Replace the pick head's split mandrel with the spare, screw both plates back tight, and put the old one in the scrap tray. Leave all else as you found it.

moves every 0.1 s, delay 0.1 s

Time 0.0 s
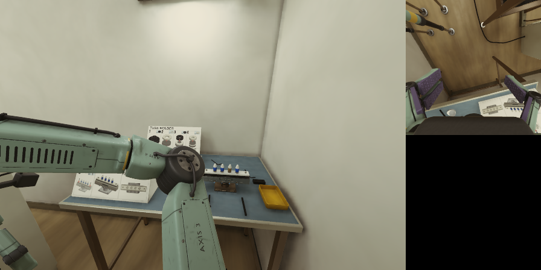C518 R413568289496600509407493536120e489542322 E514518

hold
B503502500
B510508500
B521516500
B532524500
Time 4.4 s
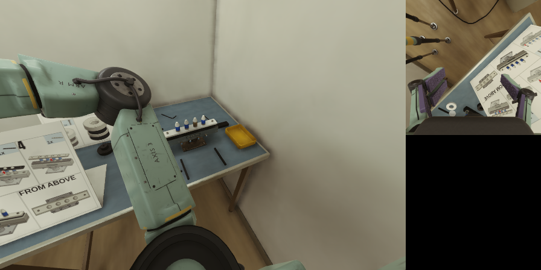C543 R404560258493600505411492545104e461531317 E484543

R528504545496555501460e560492515
R528504545496555500460e553501514
R528504545497555501460e548507512
R528504544497554501460e551503506
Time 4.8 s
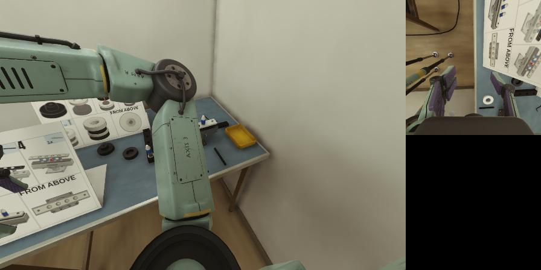C543 R416562276494600504471495596068e485529325 E484543

R528504544497554500460e555495499
R528503545497555500466e550500498
R527504544497554500500e543507499
R527505545497555500500
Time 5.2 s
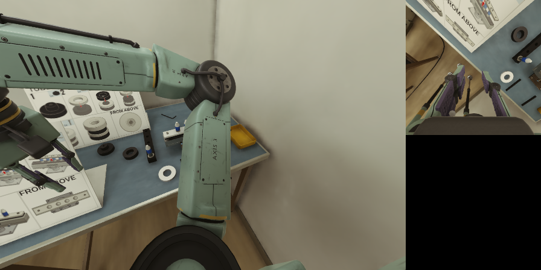C543 R427563295496600503547499588031e507530326 E484543

R528504545498555500500
R529503545499555500500e539501490
R527504544499554500500e533503491
R527505545498554500500
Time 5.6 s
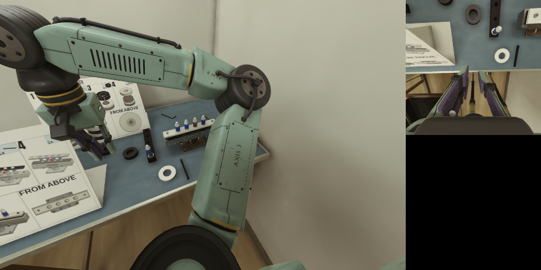C543 R439565314497600502596502528020e525531323 E484543

R528504545499555500500e526502489
R528503544499555500500e522502490
R527504544499554500500e519500490
R528504545499555499500e515502493
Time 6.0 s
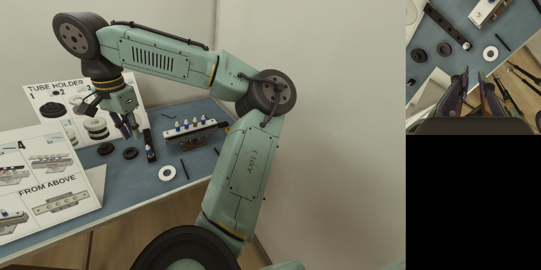C543 R451567332498600501587502451020e536532319 E484543

R527504543499554499500e511501494
R525505541500551499500e508494491
R522503535500543499500e506490490
R517502527500533499500
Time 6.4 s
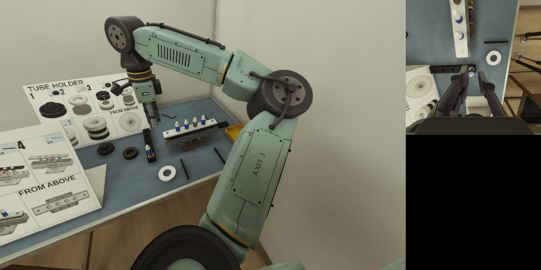C543 R462569350500600500530500405020e541532315 E484543

R512502519501523499500
R506501511501514500500
R502500505501507500500
hold
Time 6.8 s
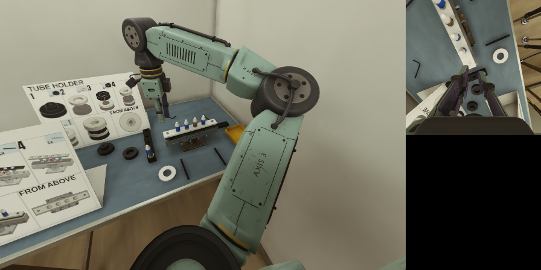C543 R466569357500600500500500400020e542530314 E484543

hold
R500500500500499500500
hold
hold
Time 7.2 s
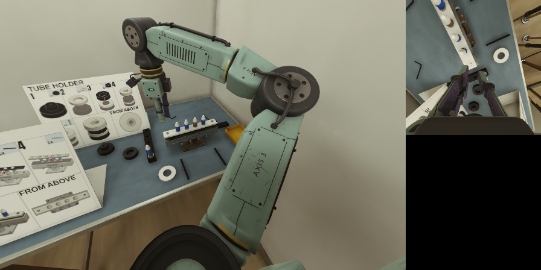C543 R466569358500600500499500400020e542529313 E484543

hold
R499505500
R499511501
R499520503
R499528505
